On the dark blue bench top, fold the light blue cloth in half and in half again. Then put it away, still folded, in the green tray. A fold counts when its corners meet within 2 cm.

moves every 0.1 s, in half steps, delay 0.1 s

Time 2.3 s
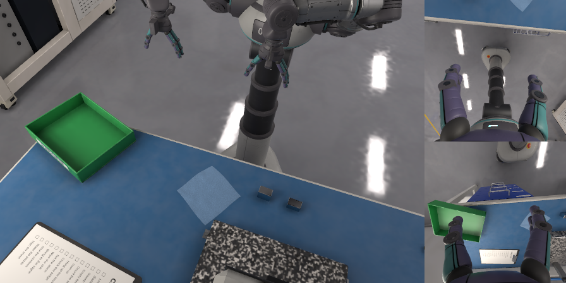C552 R468626424500600500594500466083t500450596i508549597m492549597e459586479 L534626397500600500406500534083t500550596i508451597m492451597e588583408

hold
R500504500 L500504500
R500516500e500516500 L500516500e500516500
R500532500e500534500 L500530500e500534500
R501544501e500544500 L501544501e500544500
R501552501e497546500 L501554501e501546499
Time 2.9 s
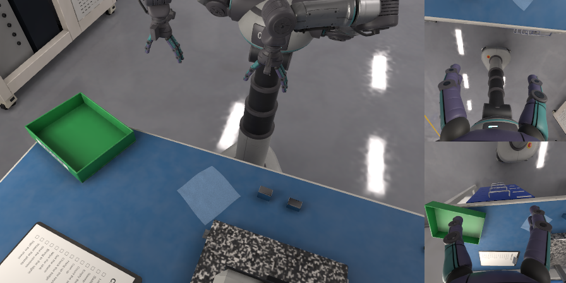C552 R468630424500600500594500466083t500450596i508549597m492549597e459589479 L534630397500600500406500534083t500550596i508451597m492451597e588587408

R500548500e497544500 L500548500e501544499
R500542500e500540500 L500540500e500542500
R500540500e500540500 L500540500e500542500
R500540500e500542500 L501542501e500542500
R500540500e500542500 L500540500e500542500
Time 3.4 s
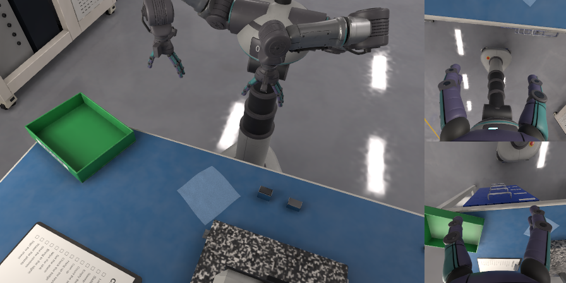C552 R468644424500600500594500466083t500450596i508549597m492549597e458601479 L534643397500600500406500534083t500550596i508451597m492451597e589599408

R500540500e500542500 L500540500e500540500
R501534501e501538501 L500534500e499538501
R501520501e504530501 L500520500e499530504
hold
hold
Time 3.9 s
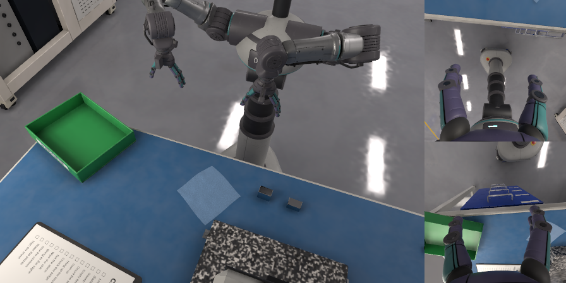C552 R468652424500600500594500466083t500450596i508549597m492549597e459611479 L534651397500600500406500534083t500550596i508451597m492451597e588609408

hold
hold
hold
R504506490496482504500t500503500i500497500m500497500 L489510488493506502500
R509512481493464507500t500507500i500493500m500493500 L478518473489510504500
R513516474491454510500t500510500i500490500m500490500 L471526461485514505500
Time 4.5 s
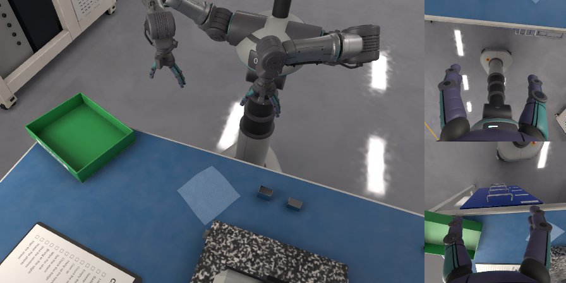C552 R469652424499600499596501471083t500451596i508548597m492548597e459611479 L533652396500600498406500535083t500550596i508451597m492451597e588609408

R515518471488448511500t500511500i500490500m500490500 L466530454482516508500
R515520468486442509500t500509500i500490500m500490500 L463532451479518508500
R514522467485440508500t500507500i500489500m500489500 L460534449479520508500
R511522470483440507500t500505500i500489500m500489500 L458536444478522510500
R508520470483442504500t500505500i500489500m500489500 L458536444478522513500
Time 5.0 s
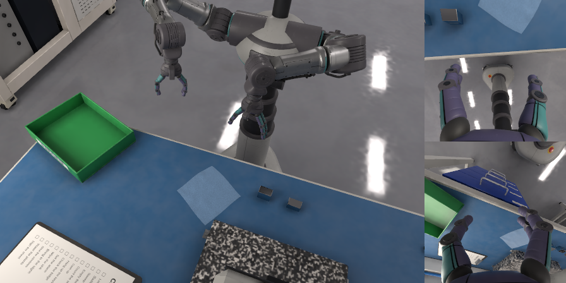C552 R472657416494599486598509519057t500465596i508533597m492533597e459613475 L524660383492598483413502549083t500550596i508451597m492451597e581615406

R504520471483442504500t500506500i500491500m500491500 L458536444480522514500
R500522473482440503500t500507500i500495500m500495500 L458536444480520514500
R498522472482436500500t500508500i500496500m500496500e480536498 L460536446480520514500
R495522472481434497500t500500499i500498499m500498499 L461534450482520514500
R495522472483438495500t500509498i500490498m500490498 L466530454484518512500
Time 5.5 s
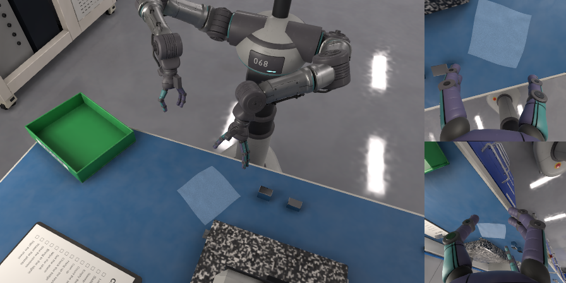C552 R473663407505595469573518566037t500474597i508522597m492522597e455619474 L513670368476592468424503565083t500550596i508451597m492451597e574625403

R496520475486442495500t500502500i500499500m500499500 L470528458487516512500
R496516478488450495500t500502500i500499500m500499500 L475522465488512511500
R496512483488460495500t500501501i500504501m500504501 L480518471491510508500
R499506492493476496500t500501500 L489510485
R500502497i500502500m500502500 L497504495499502501500
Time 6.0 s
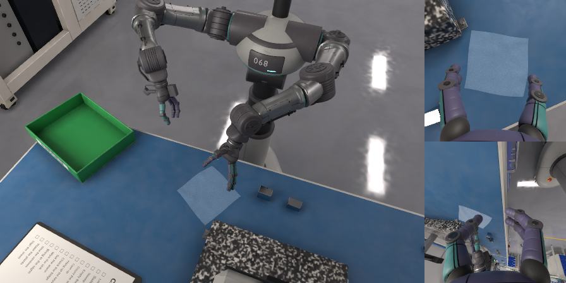C552 R473668401524590465538524589029t500478596i508518597m492518597e453626471 L506676358464585461432504573083t500550596i508451597m492451597e568635403

L500500500
hold
L501502501
L500516503500506500500
L500534503500510500500
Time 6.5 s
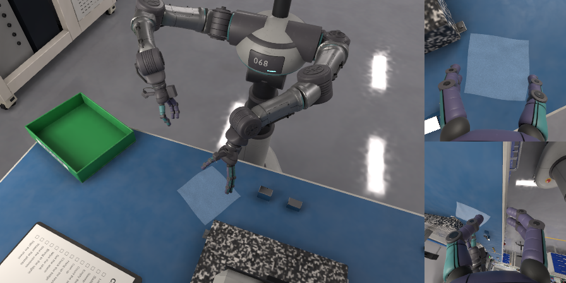C552 R472668401528589465532526591030t500479596i508520597m492520597e453627471 L505677357462584461434505575083t500550596i508451597m492451597e568636403

L500542503500510500500
L501542501500508500500
L501534501
L501526501500502500500
L500520500
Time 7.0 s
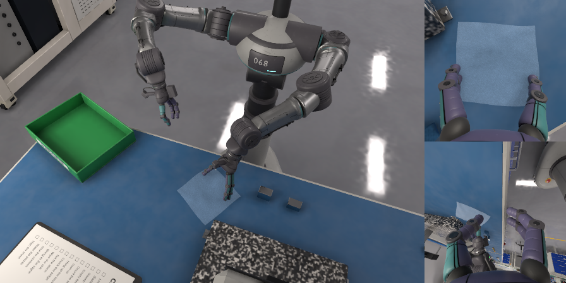C552 R472668401528589465532526591030t500479596i508520597m492520597e453627471 L505687357459584464439505579083t500550596i508451597m492451597e568641402

L500516500
hold
L501506501500500500500
hold
hold
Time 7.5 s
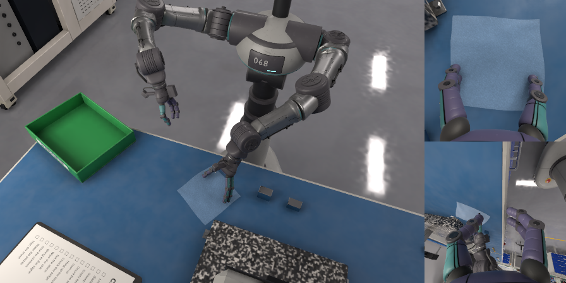C552 R472668401528589465532526591030t500479596i508520597m492520597e453627471 L505690357459584464440504580083t500550596i508451597m492450597e568643402

L508504515500490500500
L516506533500478500500
L524506548501468499500
L529506555501464499500m500502501
L532506558500462497500
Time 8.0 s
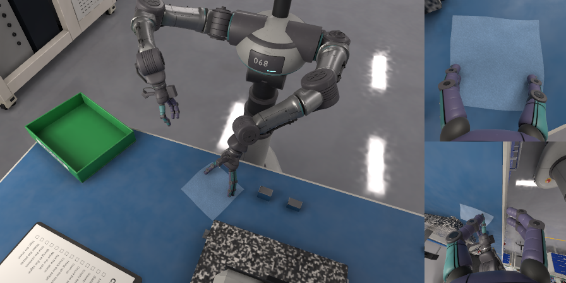C552 R472668401528589465532526591030t500479596i508520597m492520597e453627471 L507690363463583459429504570083t500549596i508451597m492449596e572636401

L533506559500462497500m500503501
L530506556501464499500m500503501
L527506551501466499500t500501500
L522506541501472499500
L516506533501480499500
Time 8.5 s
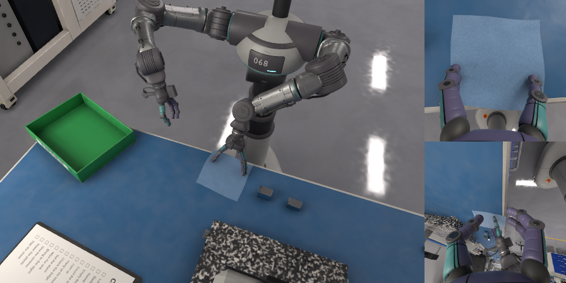C552 R472668401528589465532526591030t500479596i508520597m492520597e453627471 L514690375477583450411504546083t500550596i508451597m492450596e572627403

L513506522501486499500m500502501
L508506515
L505502510503496500500t500499500
L503494505
L502474504t500498500
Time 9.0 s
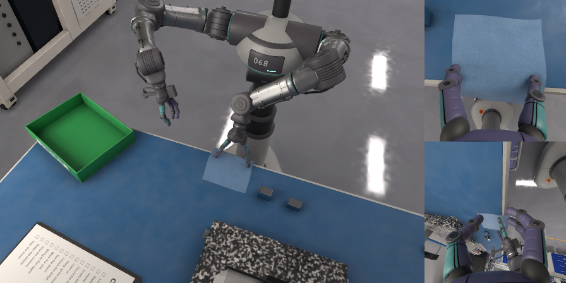C552 R472668401528589465532526591030t500479596i508520597m492520597e453627471 L517690381485584447406505534083t500551596i508451597m492451597e571625404

L501456501t500499500
L500450500m500499500
L500454500
L500468500
L500482500
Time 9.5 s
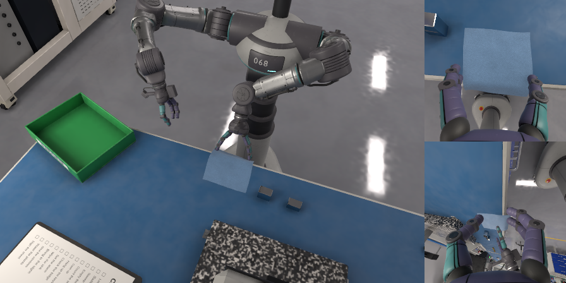C552 R472668401528589465532526591030t500479596i508520597m492520597e453627471 L517680381485584448406504533083t500550596i508451597m492451597e574619406

L500492500
hold
hold
hold
R516508500495500506500t500498500i500502500m500502500 L516502500515476508500t500496500i500504500m500503499
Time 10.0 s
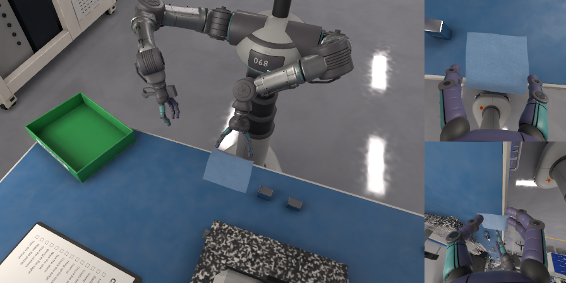C552 R472668401528589465532526591030t500479596i508520597m492520597e453627471 L517678381485584448406504533083t500550596i508451597m492451597e574618406

R530516500489502509500 L531504501528450517500t500493500i500507500m500507499
R540522498485502511500 L543506500537434527500t500490500i500510500m500509499
R544524499484502512500 L544508502540430533500t500489500i500510500m500510500
R547524499484502512500 L540508503535432539500t500491500i500510500m500510500
R548522497485504511500e509494481 L533508508528436541500t500493500i500511500m500511500
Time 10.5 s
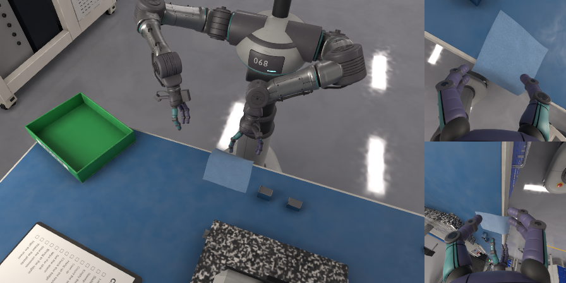C552 R481673400519587455530539587033t500477596i508522597m492522597e453626471 L526679382487593467404480482064t500538596i508462597m492462597e582620403

R553520494488504511500e512492471 L523506510521440540500t500495500i500511500m500511500
R559518491488502511500 L515506513517442539500t500495500i500511500m500511500
R566516489489502509500 L511506515511444539500t500494500i500504500m500505500
R567514487491504508500 L508506515507446538500t500493500i500504500m500504500
R566514486491504508500 L508506515501452535500t500498500i500501500m500501500
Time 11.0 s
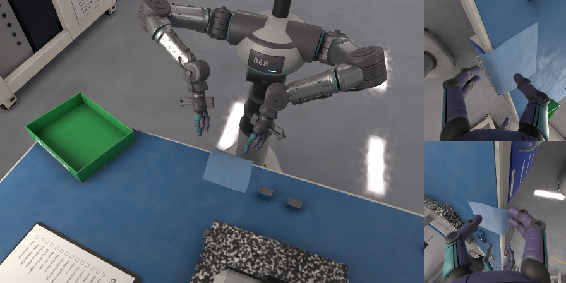C552 R496678398510583445528551581034t500477596i508522597m492522597e458622462 L531681385469590469439456434042t500529596i508475597m492476597e594620401

R559516488489502509500 L508506512495460533500t500493499i500510498m500510498
R546518493488502508500 L506508511489470528500t500499500i500502500m500501500
R531522498485502508500 L505512510484480521500t500498500i500501500m500501500
R516530500479502508500e503540476 L502522507475490516500t500499500i500497501m500497501
R506538502472500510500 L500534506470496513500i500498500
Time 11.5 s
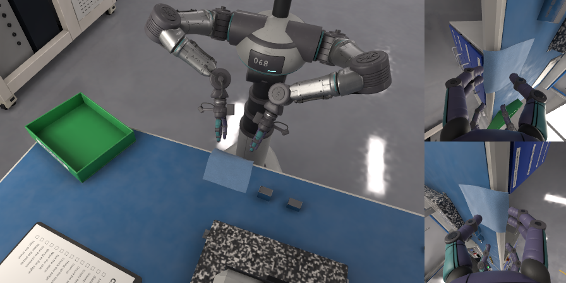C552 R509683396502576435525562574034t500477596i508522597m492522597e466624450 L532684387459577451473438426034t500525596i508479597m492479597e598623400

R500540503472500510500 L499540504474498512500
R501536501476500509500 L500536503478500510500
R498524493486500504500 L498526493
R495514485 L495514485
R492508479 L492508479497500500500
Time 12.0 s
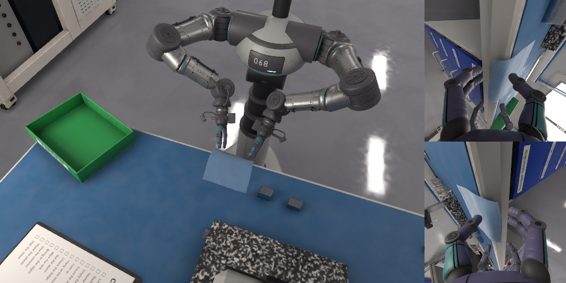C552 R509692395498563422522576561034t500477596i508522597m492522597e465636446 L532692387454563437479424439034t500523596i508478597m492478597e595634397

R492504479 L493504478
R495502488 L496502486500500500500
R498500496
hold
hold
R500500497 L497504497
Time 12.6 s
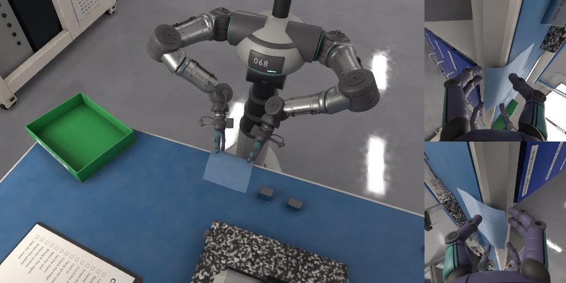C552 R507693391498563422522576561034t500477596i508522597m492522597e466636445 L531693383454563437479423439034t500523596i508478597m492478597e594635397

R498502493 L495506493
R497504492 L496504489
R495502490 L496502486
hold
hold
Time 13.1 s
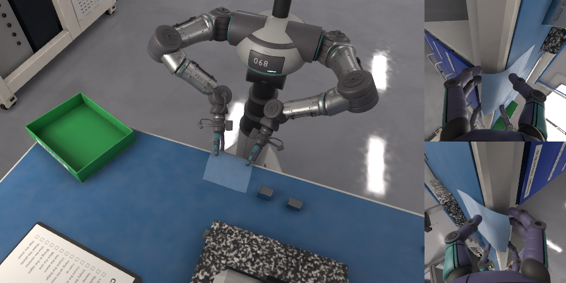C552 R507693389498563422522576561034t500477596i508522597m492522597e466636445 L530694381454563437479423439034t500523596i508478597m492478597e594636396

R500498500
hold
Rt500502500i500498500m500498500 Lt500498500i500502500m500502500
Rt500505500i500495500m500495500 Lt500495500i500505500m500505500
R500498503 L500498503m500505500
Rt500505500i500495500m500495500 L502496504t500495500i500505500m500505500
R502498504t500505500i500495500m500495500 L502496504t500495500i500505500m500505500
Rt500505500i500495500m500495500 L502496504t500495500i500505500m500505500
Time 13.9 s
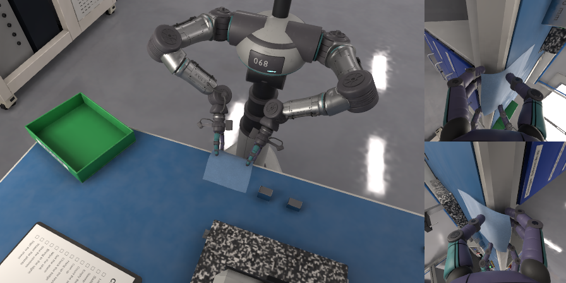C552 R507693390498563422522576561024t500482596i508517597m492517597e466636445 L530694381454563437479423439025t500519596i508482597m492483597e594635397

R502498504t500505500i500495500m500495500 L502498504t500495500i500505500m500506500
R502498504t500505500i500495500m500495500 L502498504t500494500i500505500m500506500
R502498504t500505500i500495500m500495500 L502498504t500494500i500505500m500506500
R502498504t500505500i500495500m500495500 L502496507t500493499i500505500m500506500
R502498504t500506500i500495500m500495500 Lt500492499i500505500m500506500
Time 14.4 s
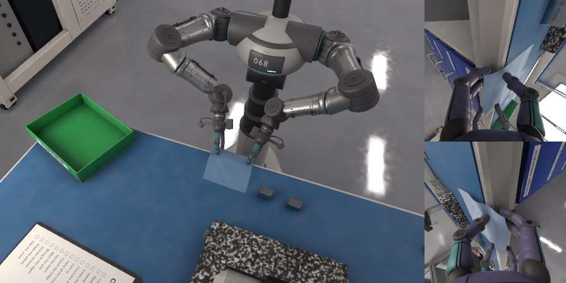C552 R507693390498562422521576561012t500487596i508511597m492511597e466636445 L530693382454562437479423439015t500516597i508489597m492490597e594635397

Rt500506500i500495500m500495500 L502498504t500493499i500505500m500506500
R500498503t500507499i500495500m500495500 L502498504t500493500i500505500m500506500
Rt500508499i500495500m500495500 Lt500493499i500505500m500506499
R501498501t500509499i500495500m500495500 L500498500503500500500t500492499i500506500m500506500
R500486497511500496500t500504498i500499500m500494500 L498484496511500496500t500496498i500506499
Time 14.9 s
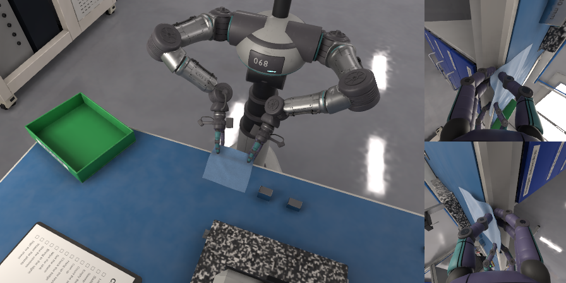C552 R507692391498562422521577561001t500491598i508504597m492503597e466635445 L531692383454562437479423440001t500509598i508496597m492498598e594634397

R498470493522500493500t500509496i500495498m500497499 L498470493521500492500t500493497i500503499m500504498
R496458489528500490500t500512494i500491496m500493497e504446514 L496458489526500488500t500488494i500508496m500509495
R495452488529500488500m500494496 L495452488529500488500
R496456489528500490500t500511495i500491496m500493496 L496454489528500490500t500488495i500508496
R498464493524500491500t500508496i500493497m500494497 L497464492524500494500t500489495e498458517
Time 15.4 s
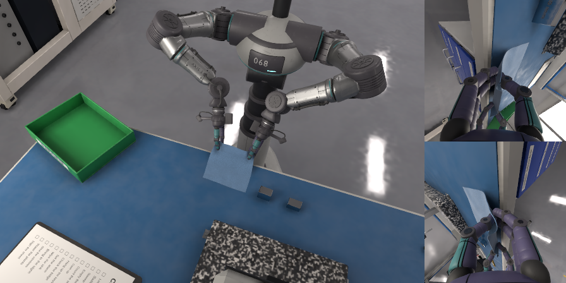C552 R506685389503576435526562574000t500496596i508502597m492501597e467625447 L530685381459576450474437427000t500506597i508498597m492499598e595624399

R498478496 L498480496514500496500t500491496i500506497m500508496e498476511
Lt500491496
R500498500501500499500
hold
L500498500
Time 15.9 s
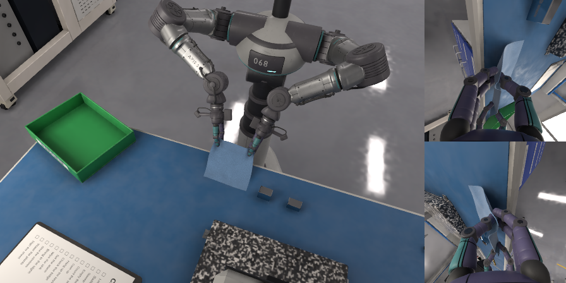C552 R506680388506582443528553580000t500497596i508502597m492501597e469620448 L529680380462582459472447420000t500506597i508498597m492499598e595619402

hold
hold
R494480492511506494500 L496480486511504491500
R492458482525510484500 L490458469522508484500
R491444476531514477500 L485442460527514478500
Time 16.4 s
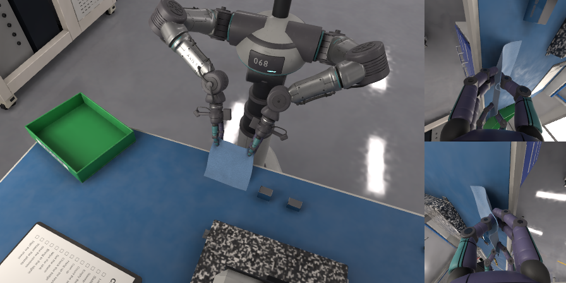C552 R506677387507585448532547582000t500497596i508502597m492501597e470619449 L529677378465586463468452418000t500506597i508498597m492499598e594618402

R493440475535516472500t500509495i500492496m500493496 L483440459530518475500t500489495i500507496m500509495
R495446482533518468500t500509496m500493497 L485446466528522474500t500490496i500507497m500508496
R498456493525524466500t500510495m500492496 L487456472521524473500t500489495i500508496m500509495
R503468505516532466500t500508496i500493497m500494497 L486466480510532471500t500491496i500506497m500508496
R508478518508542464500 L487476488500540470500
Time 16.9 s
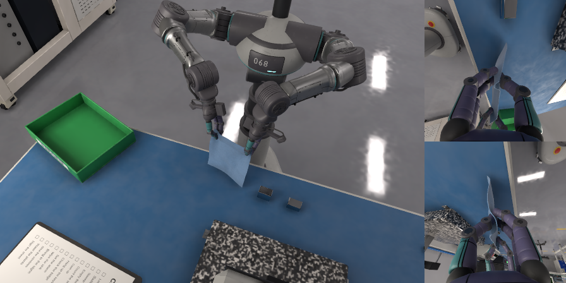C552 R505664383524592469555513582000t500497596i508502597m492501597e472619447 L525664370482598490445481418000t500505597i508498597m492499598e583621402

R515484529500552460500 L483482495491548471500
R521486534495562458500 L480484498483556471500
R523488531485570460500e481468552 L476488500474564472500
R526490525479570463500e509444548 L474490499472562478500
R521494519483550471500e536434532 L480492498477546487500
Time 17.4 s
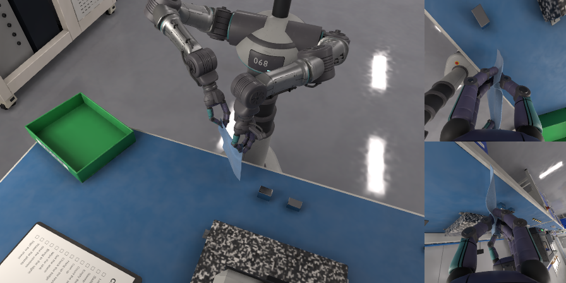C552 R509660390534578448590489542000t500497596i508502597m492501597e466614456 L520660368502598480410493457000t500505597i508498597m492500598e566623408

R515496510489532482500e554436518 L490496499484530494500
R507498507492524491500e559444509 L494498500487522497500
R507500507493522493500e540466506 L493500502490520496500
R509502508492522491500t500508496m500494497e500498500 L492498501491518498500
R511502502491528492500t500510495i500491496m500492496e477522490 L490500496490522499500t500489494i500508496m500509495
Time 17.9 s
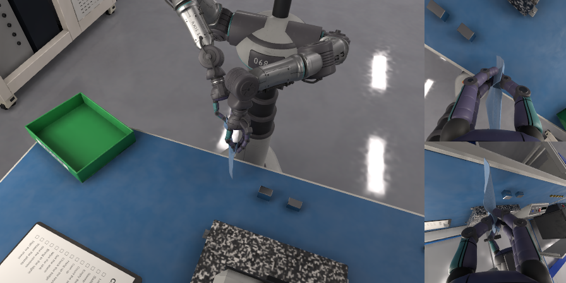C552 R513659392527568432596480518000t500497596i508502597m492501597e477600462 L517659368500594467402494483000t500505597i508498597m492500598e566621409

R518502489490540494500t500512494i500490495m500491495e487528470 L488504487489534501500t500488494i500509496m500510495
R524506479491546495500t500513493i500489494m500490495 L490510478492540501500t500487493i500510495m500511494
R527510473494540498500t500514492i500488494m500489494 L495514472494536500500t500486492i500510494m500512493
R527516476496528499500i500488493 L504520474497526500500t500484491i500511494m500513493
R530524484499514499500 L519526485
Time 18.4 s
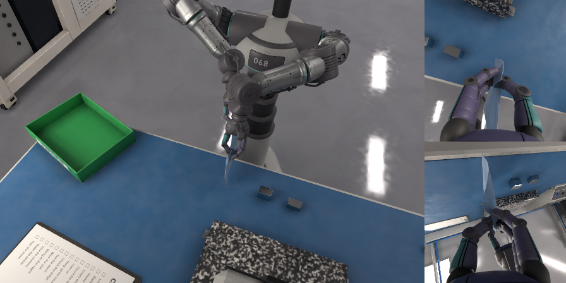C552 R518661388506563422596476488000t500498596i508502597m492501597e479605453 L515661364490592462401494513000t500505596i508499597m492500597e568622407

R535532491 L531532490
R541540493 L540540490
R546544493 L548546491501500501500
R546546493 L549548493
R545542494 L543544493
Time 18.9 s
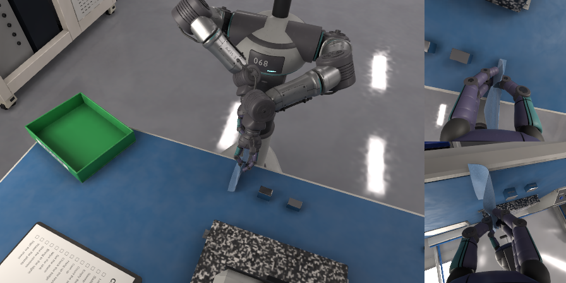C552 R528671385503562422596476484000t500498596i508502597m492501597e487610442 L524671361488592462402494517000t500505596i508499597m492500597e577624402

R538536496 L538536493
R528526498 L528526495
R514514499 L515514498
hold
hold
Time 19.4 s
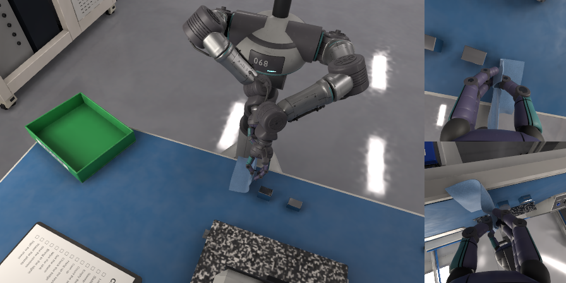C552 R535678384503562422596475485000t500498596i508502597m492501597e494617436 L531678360488592462402494517000t500504596i508499597m492500597e585625400

hold
R494502500500506500500 L492504501499502499500
R490506499500510497500 L482506500498508496500
R486508498500512494500 L477508499500510494500
R484508497500512494500 L476510497500510494500
R483510498498512496500 L476510497498508496500
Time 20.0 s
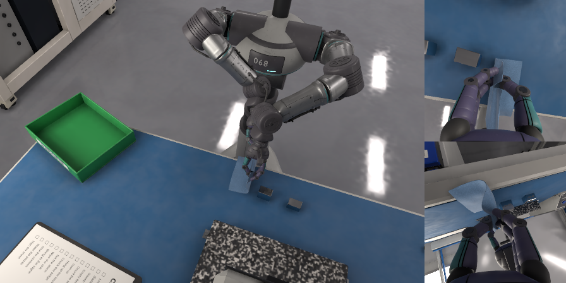C552 R533680383501562421594474480000t500498596i508502597m492501597e494618435 L528679360488592462402496522000t500504596i508499597m492500597e582627400

R484512500498510496500 L479512500498506496500
R486514501500504494500 L482514500498504496500
R487518499500502494500 L486518498498502496500
R487522499498502496500 L487522499498500496500
R489522501498502496500 L489522498498498496500
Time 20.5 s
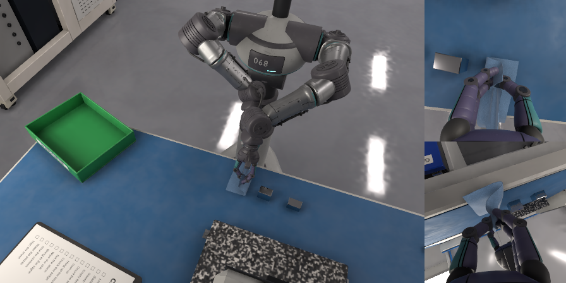C552 R529683383499561421592469475000t500498596i508502597m492501597e491621434 L523683359490592462404501527000t500504596i508499597m492500597e575631401

R490520502500500494500 L491520498498498496500
R492516501 L493516499498500496500
R494508500 L496510499
R499502501500502500500
L500500500
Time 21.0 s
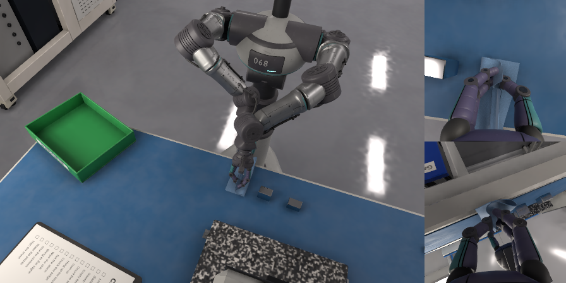C552 R527688382501560420591466476000t500498596i508502597m492501597e489625433 L521688359493592461404504527000t500504596i508499597m492500597e571634402

hold
hold
R500500506 L502500504
R502500510 L503500508
R502500513 L504498511
R501498514 L502498513
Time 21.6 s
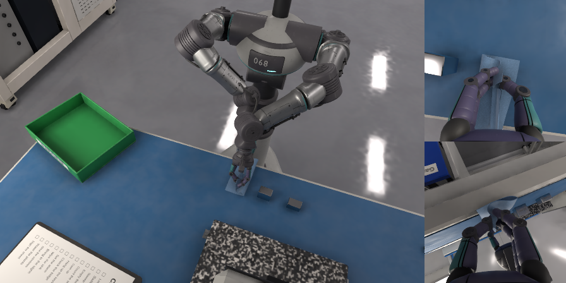C552 R528688384501560420591466475000t500498596i508502597m492501597e489625433 L521688360493592461404504527000t500504596i508499597m492500597e572634401

R502498513 L504500511
R502500510 L503500508
R502500507
hold
hold
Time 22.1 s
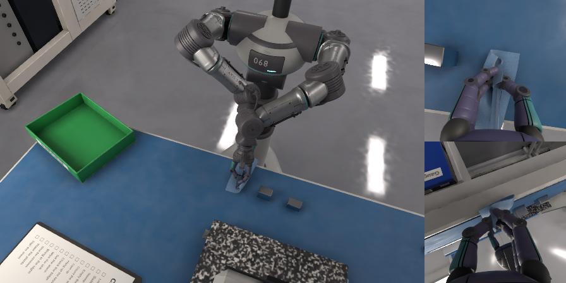C552 R528688386501560420591466475000t500498596i508502597m492501597e488625434 L522688362493592461404504527000t500504596i508499597m492500597e573632401

R500484500500500503500 L501484499501498501500
R500468500502500504500 L503468500502498504500
R501458501503498505500 L504458498502496507500
R501454501502498507500 L504454498502496507500
R503454500502498507500 L505452497502496507500
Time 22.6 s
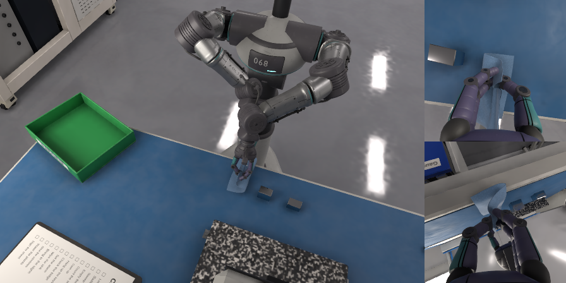C552 R528681386500561421592469476000t500498596i508502597m492501597e489620435 L522681362491592462403501526000t500504596i508499597m492500597e575629401

R500454500502498507500 L504454498502496507500
R497456500 L500456500
R495456503502498504500 L497456500502496504500
R492458503502498504500 L494458500502496504500
R490460505500498503500 L493462502500496506500
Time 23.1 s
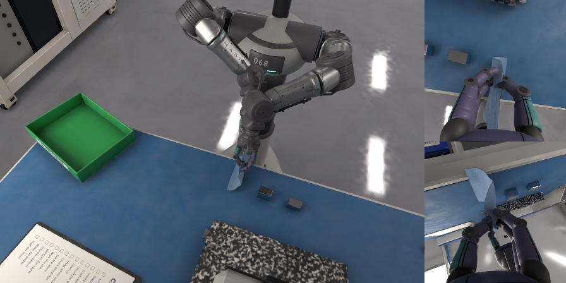C552 R528670386499562422594474478000t500498596i508502597m492501597e490611441 L522670362487592463403496523000t500504596i508499597m492500597e577624402

R492470503500498503500 L495470503
R495480503 L496478502
R501496501 L501494499
R508512499 L510512498
R518526497e510522477 L520528496
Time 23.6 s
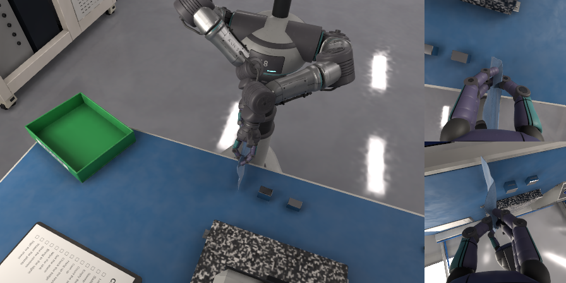C552 R527665386499562422595475479000t500498596i508502597m492501597e489606445 L521665362486592463403494522000t500504596i508499597m492500597e577622403

R525536496 L525536493
R529542494 L528542493
R529544494 L529544494
R525540496 L527540494
R521530497 L521530494
